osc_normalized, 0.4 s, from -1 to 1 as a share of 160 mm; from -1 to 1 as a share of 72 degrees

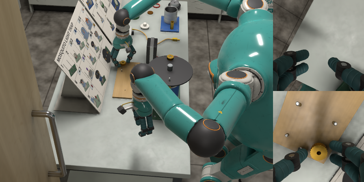R 585 -100 26, 0 0 -100, 72 69 0, 33, tips 0 -26 145, 12 25 147, -12 25 147. L 352 349 151, 0 0 -100, 68 -74 0, 30, tips 0 24 145, 12 -23 146, -12 -23 146. Base. Camera 102 1163 1140, 23 -68 -69, -95 -32 1

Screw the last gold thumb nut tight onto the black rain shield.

[-0.005, 0.003, -0.001, 0.000, 0.000, 0.007, 0.84, 0.000, 0.069, 0.006, 0.000, -0.081, 0.000, 0.000, -0.073, 0.001, 0.000, 0.000, 0.000, 0.000, 0.000, 0.000, 0.53, 0.000, 0.000, 0.000, 0.000, 0.000, 0.000, 0.000, 0.000, 0.000, 0.000, 0.000, 0.000]
